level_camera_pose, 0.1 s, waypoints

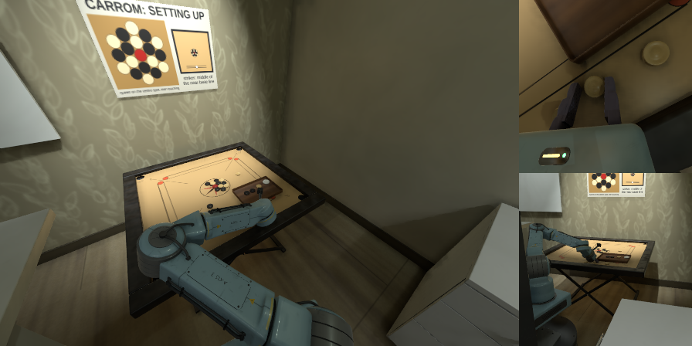R -16 610 570, -14 72 68, 98 0 21, 37. Base. Camera 1128, 0 56 83, 100 0 0
R496652393486572568598500521037 B500500500

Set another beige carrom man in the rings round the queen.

R496652392485572568598500521027
